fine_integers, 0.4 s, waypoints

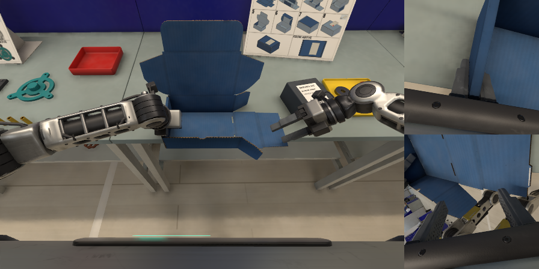R 396 -239 65, -6 74 -67, 0 -67 -74, 77. L 454 116 29, 46 0 -89, 1 -100 0, 10. Base. Head 0 57. Camera 109 0 505, 54 0 -84, 0 -100 0
39607,-23892,6461,-23012,-354,652,7685,45367,11560,2897,-30514,-137,-7435,953,0,0,0,12,10006

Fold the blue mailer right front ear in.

37964,-21820,6342,-22835,-443,714,0,45395,14218,2948,-30504,-145,-7506,722,16,2,1,9,10005
